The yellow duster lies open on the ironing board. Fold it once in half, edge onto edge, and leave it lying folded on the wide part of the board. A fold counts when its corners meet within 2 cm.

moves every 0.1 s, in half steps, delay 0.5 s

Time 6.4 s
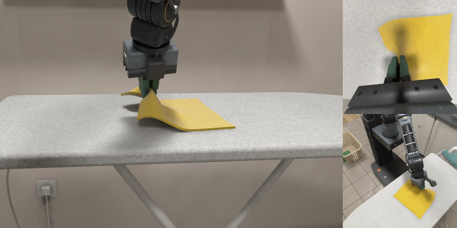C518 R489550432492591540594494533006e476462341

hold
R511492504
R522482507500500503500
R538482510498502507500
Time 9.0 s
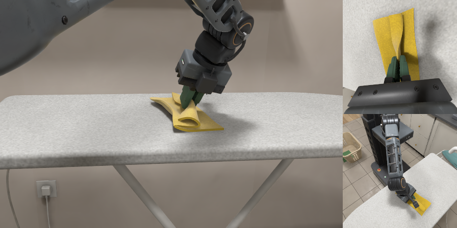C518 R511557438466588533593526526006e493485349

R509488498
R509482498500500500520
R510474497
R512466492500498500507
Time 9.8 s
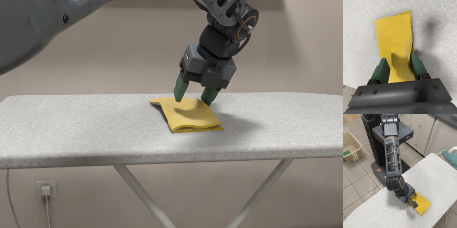C518 R513554437467589532593526526058e494484348

R551464430486482475500
R553474426486482475506
R551484427488484476500
R547490431489486478500
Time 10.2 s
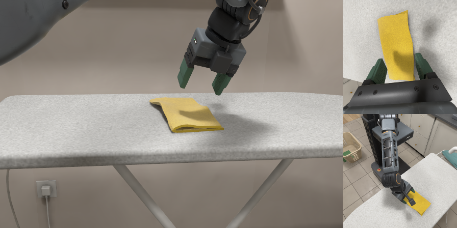C518 R518545433469590531593523528074e495479345

R537494448493488482500
R527498464494490487500
R514500480
hold
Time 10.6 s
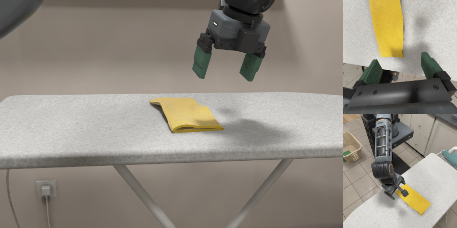C518 R529537418481596520592510539094e495469338

hold
hold
hold
hold
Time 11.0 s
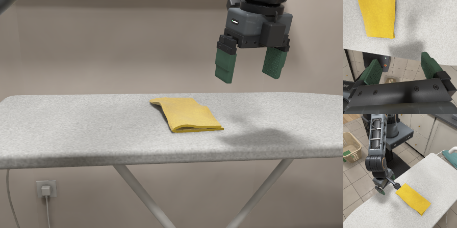C518 R537535406493599513588500547094e495462332

hold
hold
hold
hold
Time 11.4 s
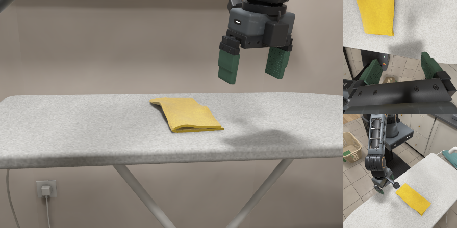C518 R538535406494599513588500547094e495462332

hold
hold
hold
hold
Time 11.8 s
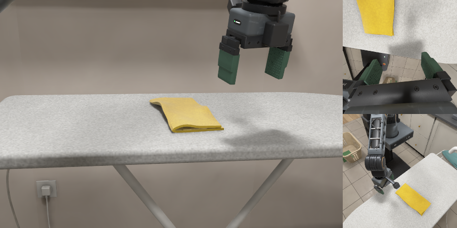C518 R538535406494599512588500547094e495462332

done
